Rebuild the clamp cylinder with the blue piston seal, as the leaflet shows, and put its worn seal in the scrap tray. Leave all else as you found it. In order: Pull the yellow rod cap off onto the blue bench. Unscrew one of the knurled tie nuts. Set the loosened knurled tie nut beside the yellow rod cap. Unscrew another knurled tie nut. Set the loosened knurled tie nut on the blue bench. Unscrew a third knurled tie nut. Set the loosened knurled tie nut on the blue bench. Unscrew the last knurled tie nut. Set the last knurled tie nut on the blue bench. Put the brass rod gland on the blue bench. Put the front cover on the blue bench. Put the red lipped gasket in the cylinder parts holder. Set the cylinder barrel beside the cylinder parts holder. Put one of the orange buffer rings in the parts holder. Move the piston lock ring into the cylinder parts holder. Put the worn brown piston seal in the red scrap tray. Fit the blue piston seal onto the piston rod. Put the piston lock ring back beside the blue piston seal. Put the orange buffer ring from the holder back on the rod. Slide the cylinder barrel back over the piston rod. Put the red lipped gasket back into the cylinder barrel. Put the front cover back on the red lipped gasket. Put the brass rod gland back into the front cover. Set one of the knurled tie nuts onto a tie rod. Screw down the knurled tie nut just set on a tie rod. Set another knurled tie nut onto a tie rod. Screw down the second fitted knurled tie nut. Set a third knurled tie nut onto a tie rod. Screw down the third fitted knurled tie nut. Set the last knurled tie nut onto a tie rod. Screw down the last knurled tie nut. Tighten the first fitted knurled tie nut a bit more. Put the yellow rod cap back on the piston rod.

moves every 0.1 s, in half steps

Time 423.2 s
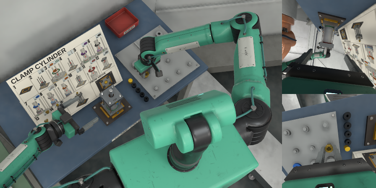C565 R515855438500600499423500436027e600762436 L456827385573520565433501574110e380776273

R500500500
R501500498
R501500498
R501500498
R503502499
hold
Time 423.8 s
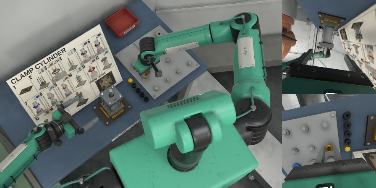C565 R515856438500600499423500436027e600762436 L456827385573520565433501574110e380776273

hold
R503500499
hold
R503502499
R503498499
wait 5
R503498499500500500515
